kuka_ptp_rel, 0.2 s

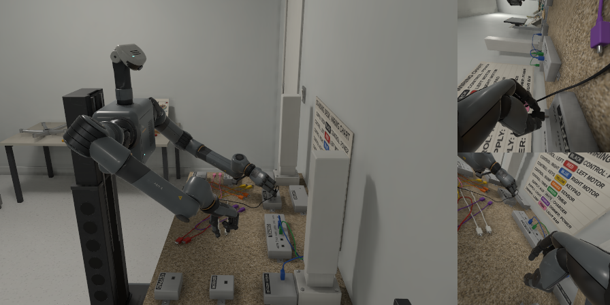R joints -16 113 -21 114 -30 17 119, 448 -334 145, -2 6 -100, 86 52 2, 15, tips 17 25 124, 25 68 125, 6 43 75, -13 40 66. L joints 23 43 -44 81 -56 8 53, 660 117 77, 78 -4 -62, -20 93 -31, 3, tips 15 -31 124, 24 -57 125, 6 -45 64, -14 -43 56. Torso joints 649. Base. Camera 497 -1399 808, -3 94 -34, 100 3 0

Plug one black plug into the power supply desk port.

R: PTP_REL {A1 0.18, A2 0.09, A3 -0.24, A4 0.07, A5 0.25, A6 -0.06, A7 -0.21}
R: GRIP(14.5)
L: PTP_REL {A1 -2.28, A2 -2.72, A3 3.41, A4 -0.74, A5 0.31, A6 1.78, A7 -3.33}
L: GRIP(0.0)
